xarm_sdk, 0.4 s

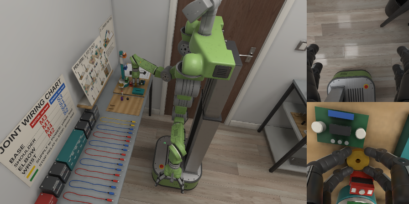R 475 -359 15, 0 0 -100, -17 99 0, 19, tips 19 -17 146, 18 18 146, -18 17 146, -18 -17 145. L 88 490 22, 3 34 -94, 100 -9 0, 126, tips 18 74 147, 18 -74 147, -18 -74 147, -18 74 147. Base. Camera 157 902 1082, 8 -70 -71, -99 -16 4
right.set_servo_cartesian([475.4, -359.3, 15.2, 179.8, -0.2, -170.4])
right.set_gripper_position(129)
right.move_thumb(19.0, -16.9, 145.9)
right.move_index(18.4, 18.2, 145.6)
right.move_middle(-18.4, 16.9, 145.9)
right.move_ring(-18.4, -16.6, 145.1)
left.set_servo_cartesian([88.3, 490.2, 21.7, -179.7, -20.2, 84.8])
left.set_gripper_position(850)
left.move_thumb(18.4, 74.0, 146.6)
left.move_index(18.4, -74.1, 146.5)
left.move_middle(-18.4, -74.1, 146.5)
left.move_ring(-18.4, 74.1, 146.5)
base.move(0.0, 0.0, 0.0)

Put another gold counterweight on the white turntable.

right.set_servo_cartesian([476.2, -359.2, 24.9, 179.8, -0.1, -170.3])
right.set_gripper_position(34)
right.move_thumb(18.0, -14.4, 144.9)
right.move_index(18.4, 14.2, 144.6)
right.move_middle(-18.4, 13.8, 144.9)
right.move_ring(-18.4, -12.1, 143.6)
left.set_servo_cartesian([88.2, 490.1, 21.8, -179.7, -20.2, 84.8])
base.move(0.1, -0.1, 0.0)
